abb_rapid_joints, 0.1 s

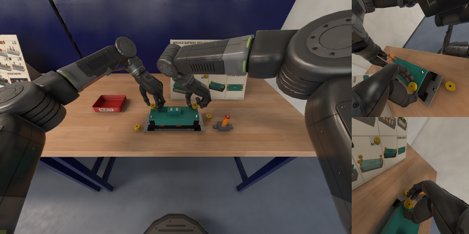R joints 127 3 -119 72 101 -104 139, 564 -86 85, 1 0 -100, 14 -99 0, 33, tips 15 23 124, 24 71 125, 7 71 125, -10 40 66, -22 39 59. L joints 106 23 -86 57 129 -94 -82, 563 101 85, 0 -1 -100, 50 87 -1, 34, tips 15 -22 124, 24 -71 125, 7 -72 125, -10 -40 66, -22 -39 60. Torso joints 180. Base. Head 0 36. Camera 167 1 413, 70 0 -71, 0 -100 0
T_ROB_R: MoveAbsJ [127.3,3.4,-119.2,72.0,101.4,-103.5,138.8], vmax, fine, tool0;
T_ROB_R: g_MoveTo 33.2;
T_ROB_R: Set_thumb [15.2,22.8,124.3];
T_ROB_R: Set_index [24.0,70.8,125.4];
T_ROB_R: Set_middle [6.6,71.3,125.3];
T_ROB_R: Set_ring [-9.7,40.2,65.9];
T_ROB_R: Set_little [-21.5,38.8,59.4];
T_ROB_L: MoveAbsJ [106.1,23.4,-86.4,57.0,129.0,-93.8,-82.0], vmax, fine, tool0;
T_ROB_L: g_MoveTo 34.1;
T_ROB_L: Set_thumb [15.4,-22.4,124.2];
T_ROB_L: Set_index [23.6,-71.4,125.1];
T_ROB_L: Set_middle [6.6,-71.6,125.0];
T_ROB_L: Set_ring [-9.9,-39.9,65.9];
T_ROB_L: Set_little [-21.6,-38.9,59.6];
Set_torso [180.2];
Set_base [0.0,0.0,0.0];
Set_head [0.1,35.6];

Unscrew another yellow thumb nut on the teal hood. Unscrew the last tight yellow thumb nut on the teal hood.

T_ROB_R: MoveAbsJ [122.6,-1.9,-119.7,55.1,110.5,-114.1,153.3], vmax, fine, tool0;
T_ROB_R: g_MoveTo 33.9;
T_ROB_R: Set_thumb [14.4,22.5,124.1];
T_ROB_R: Set_index [24.0,70.7,125.4];
T_ROB_R: Set_middle [6.5,71.9,125.5];
T_ROB_R: Set_ring [-9.7,40.3,65.8];
T_ROB_R: Set_little [-21.0,39.1,59.5];
T_ROB_L: MoveAbsJ [106.4,11.8,-87.1,39.7,126.3,-112.6,-108.0], vmax, fine, tool0;
T_ROB_L: g_MoveTo 34.4;
T_ROB_L: Set_thumb [15.9,-21.8,124.2];
T_ROB_L: Set_index [23.6,-71.8,125.1];
T_ROB_L: Set_middle [6.6,-72.4,125.0];
T_ROB_L: Set_ring [-10.0,-39.9,65.9];
T_ROB_L: Set_little [-21.1,-39.2,59.0];
